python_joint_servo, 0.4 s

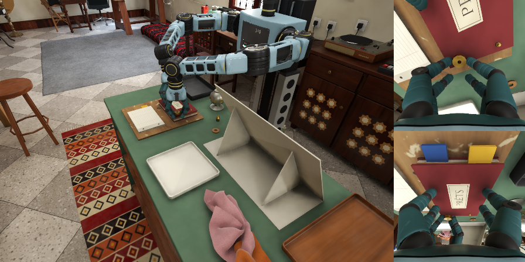R joints 91 25 -102 76 -69 62 43, 538 -25 56, -2 40 -92, -100 -4 0, 80, tips 19 -48 131, 19 48 131, -19 48 131, -19 -48 131. L joints 92 17 -102 61 -83 81 -156, 578 100 54, 0 0 -100, -94 35 0, 23, tips 18 19 132, 19 -20 131, -19 -20 131, -19 19 131. Torso joints 624. Base. Camera 890 887 621, -36 -70 -62, -89 46 0
right.servo_j([1.587, 0.440, -1.775, 1.335, -1.205, 1.083, 0.743])
right.gripper.move(0.080)
right.move_thumb(0.019, -0.048, 0.131)
right.move_index(0.019, 0.048, 0.131)
right.move_middle(-0.019, 0.048, 0.131)
right.move_ring(-0.019, -0.048, 0.131)
left.servo_j([1.604, 0.294, -1.776, 1.071, -1.445, 1.413, -2.730])
left.gripper.move(0.023)
left.move_thumb(0.018, 0.019, 0.132)
left.move_index(0.019, -0.020, 0.131)
left.move_middle(-0.019, -0.020, 0.131)
left.move_ring(-0.019, 0.019, 0.131)
torso.move(0.624)
base.move(0.000, 0.000, 0.000)

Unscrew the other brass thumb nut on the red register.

right.servo_j([1.574, 0.438, -1.777, 1.327, -1.204, 1.074, 0.733])
right.gripper.move(0.078)
right.move_index(0.019, 0.047, 0.132)
left.servo_j([1.595, 0.275, -1.767, 1.034, -1.451, 1.418, -2.934])
left.gripper.move(0.003)
left.move_thumb(0.018, 0.004, 0.125)
left.move_index(0.019, 0.002, 0.122)
left.move_middle(-0.019, 0.001, 0.122)
left.move_ring(-0.019, -0.001, 0.122)
